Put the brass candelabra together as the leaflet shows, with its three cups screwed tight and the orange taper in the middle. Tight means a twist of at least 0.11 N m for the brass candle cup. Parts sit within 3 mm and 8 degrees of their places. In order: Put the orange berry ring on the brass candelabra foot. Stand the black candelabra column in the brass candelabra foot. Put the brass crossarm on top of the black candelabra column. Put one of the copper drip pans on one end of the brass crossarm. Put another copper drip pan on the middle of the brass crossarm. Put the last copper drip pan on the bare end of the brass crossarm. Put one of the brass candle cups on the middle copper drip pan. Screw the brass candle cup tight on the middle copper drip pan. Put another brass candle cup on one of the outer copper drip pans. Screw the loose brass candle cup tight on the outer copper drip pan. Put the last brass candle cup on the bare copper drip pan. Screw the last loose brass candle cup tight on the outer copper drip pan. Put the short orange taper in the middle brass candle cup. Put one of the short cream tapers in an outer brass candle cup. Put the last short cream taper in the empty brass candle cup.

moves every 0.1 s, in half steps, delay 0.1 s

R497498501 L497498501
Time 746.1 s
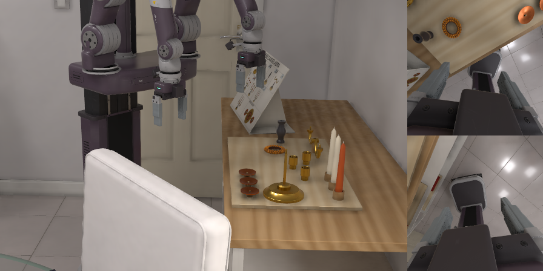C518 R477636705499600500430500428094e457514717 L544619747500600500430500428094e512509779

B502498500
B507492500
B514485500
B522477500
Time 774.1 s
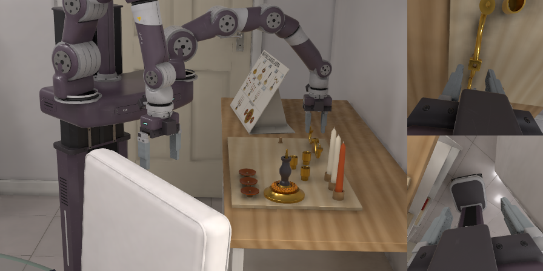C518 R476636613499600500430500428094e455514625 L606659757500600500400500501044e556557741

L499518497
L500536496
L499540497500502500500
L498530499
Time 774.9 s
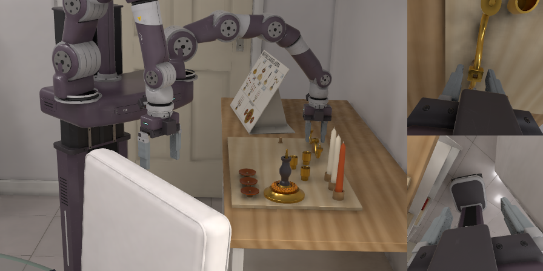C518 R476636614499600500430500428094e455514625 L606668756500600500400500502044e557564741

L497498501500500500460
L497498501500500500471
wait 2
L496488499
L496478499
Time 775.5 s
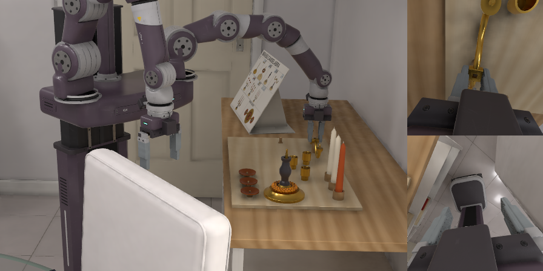C518 R476636613499600500430500428094e455514625 L606668756500600500400500502026e557564741

L500466500
L497462501
L497470501
hold
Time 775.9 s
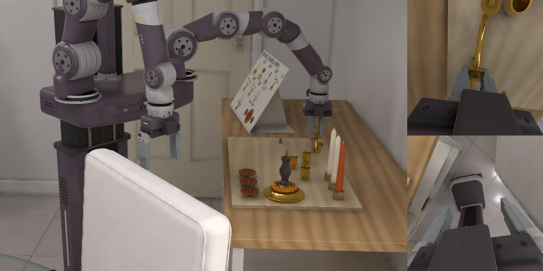C518 R476636614499600500430500428094e455514625 L606663756500600500400500502026e556560740

hold
hold
hold
hold
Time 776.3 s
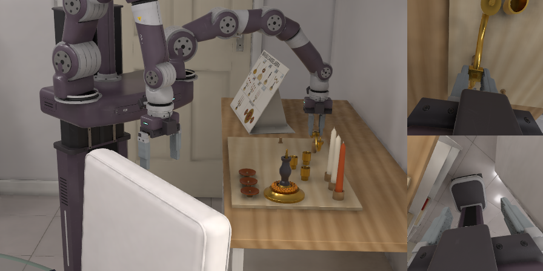C518 R476636614499600500430500428094e455514625 L606661757500600500400500502026e556559740

L494494498
hold
hold
L497494501
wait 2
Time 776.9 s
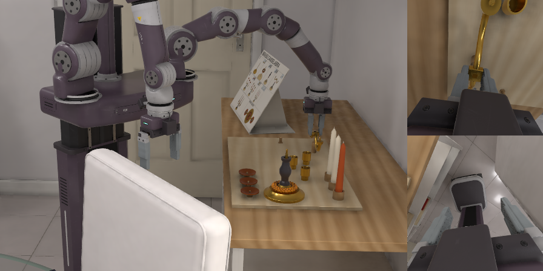C518 R476636614499600500430500428094e455514625 L606661756500600500400500502026e556558740

L491478484
L485460465
L477450436
L466452413
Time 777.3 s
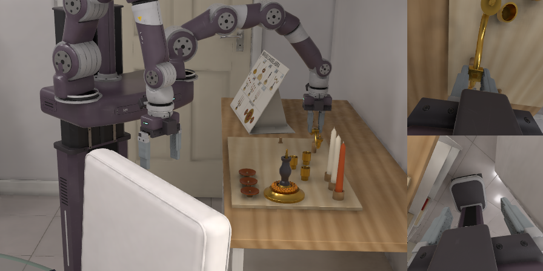C518 R476636614499600500430500428094e455514625 L604655749500600500400500502026e555550736

L463456399
L460460395
L460464395497502501500
L461468394
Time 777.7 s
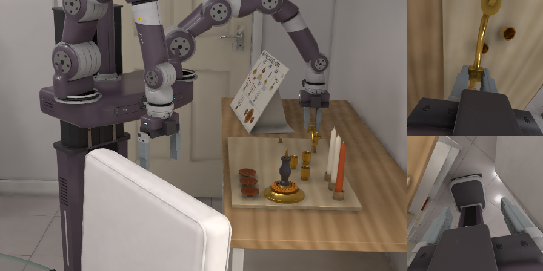C518 R476636613499600500430500428094e455514625 L597648731500600501400500502026e552540727

L461470392
L459474391499502502500
L459474391
L459476391
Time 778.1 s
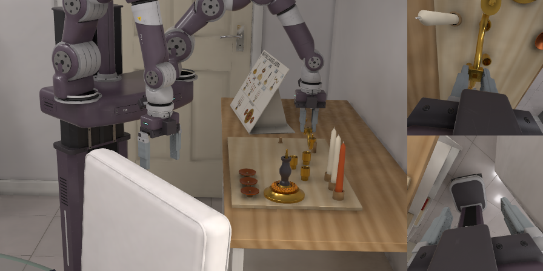C518 R476636613499600500430500428094e455514626 L588642705500600501400500504026e546530710

L461476394
L461478394498502499500
L459480391
L460482389
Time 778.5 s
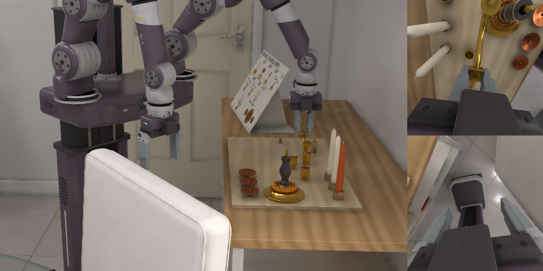C518 R476636614499600500430500428094e455514626 L581639683501600500400501504026e540526697

L460484389499502502500
L461488394
L467496411
L474500433
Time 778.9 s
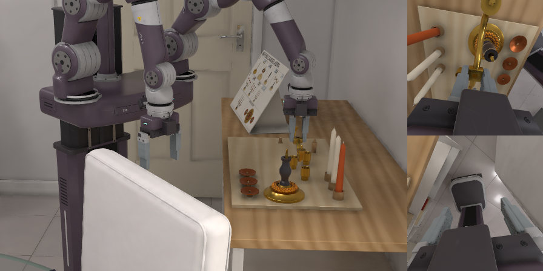C518 R476636613499600500430500428094e455514626 L574637663500600501400500505026e536526687

L486500463
hold
hold
L497498501
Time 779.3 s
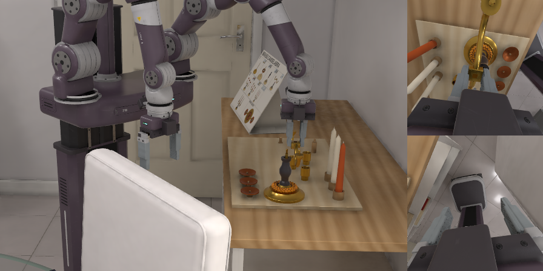C518 R476636613499600500430500428094e455514626 L572637657500600500400500505026e534527682

hold
hold
L497498501
hold
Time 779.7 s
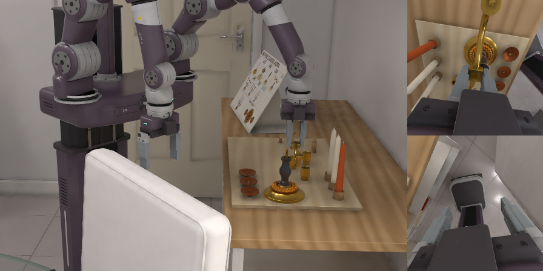C518 R476636613499600500430500428094e455514626 L571637657500600500400500505026e534527682

hold
hold
L485498512
L473502520
L471506521
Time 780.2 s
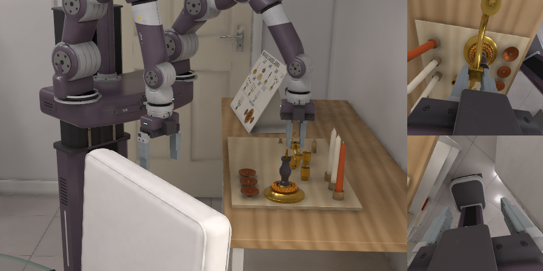C518 R476636613499600500430500428094e455514626 L570638658500600500400500505026e533526683

L477508515
L486506510
hold
hold
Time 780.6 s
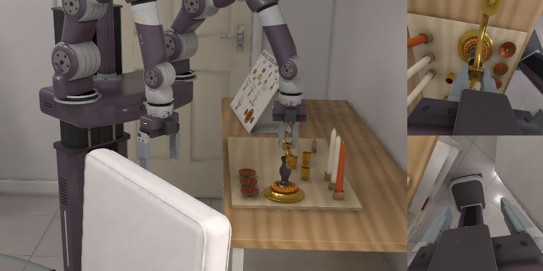C518 R476636613499600500430500428094e455514626 L566640661500600500400500505026e533526683

hold
hold
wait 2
L496500499
L496508499
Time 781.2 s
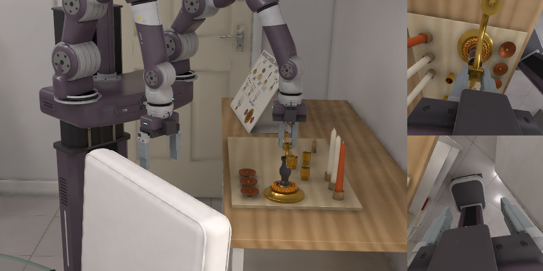C518 R476636613499600500430500428094e455514626 L566640661500600500400500505026e533526683

L497516501
L497518501
L497520501
L497520501
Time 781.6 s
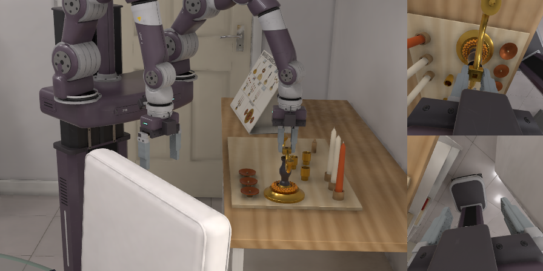C518 R476636613499600500430500428094e455514626 L566645661500600500400500505026e534529682

L497518501
L496510500
hold
hold
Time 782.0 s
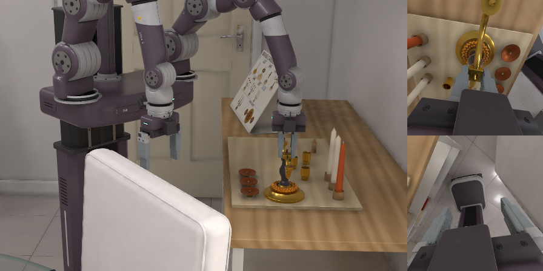C518 R476636613499600500430500428094e455514626 L566648661500600500400500505026e535531681

L496498500500500500518
hold
hold
hold
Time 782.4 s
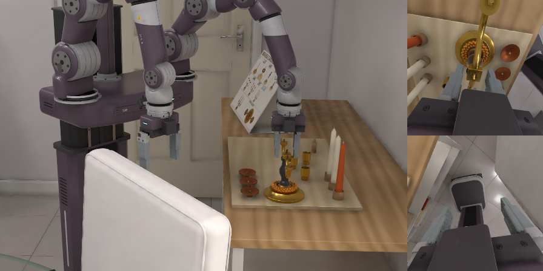C518 R476636613499600500430500428094e455514626 L566647661500600500400500505044e535531681

L499498502
hold
hold
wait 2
L498484499
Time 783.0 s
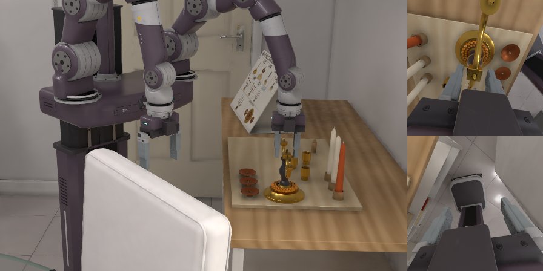C518 R476636613499600500430500428094e455514626 L566647661500600500400500505044e536531681

L496470505500498500524
L486466531500494500500
L470474559500490500500
L446490570500486500500
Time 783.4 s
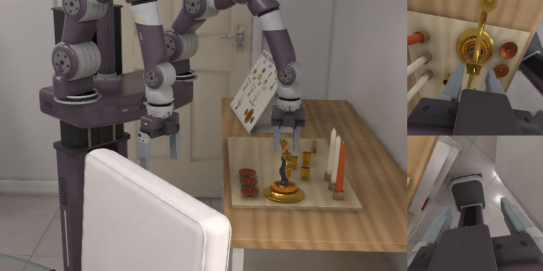C518 R476636613499600501430500428094e455514626 L565643663500600500400500503044e533527684

L426510566500482500500
L417538546500480500500
L419562523500478500500
Re499500502 L434582505501478503500e531556458
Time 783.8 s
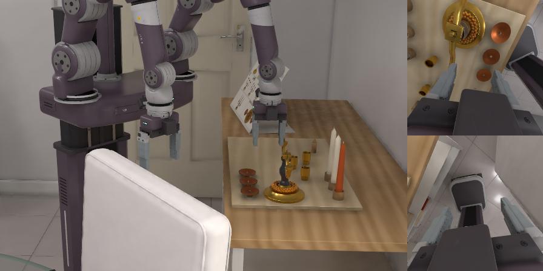C518 R476636614499600500430500428094e455514626 L552645676501600499400501491068e530523689

L453590500501482503500
L471582498500486500500
L485564499498490499500
L494534500
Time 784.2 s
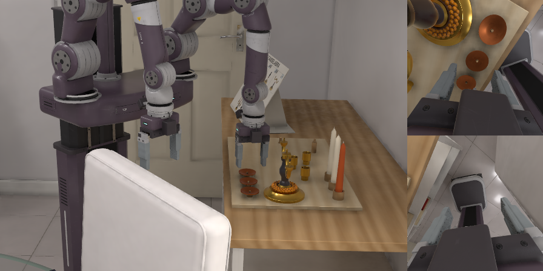C518 R476636613499600500430500428094e455514626 L542663676499600500403500478068e536537681

hold
hold
hold
hold
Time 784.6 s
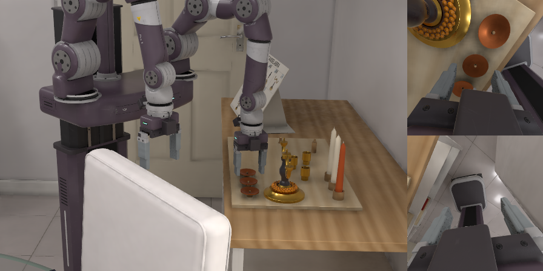C518 R476636613499600500430500428094e455514626 L541668676500600500403500476068e537541680

hold
L497518501
L496536500
L496540500
L498530499
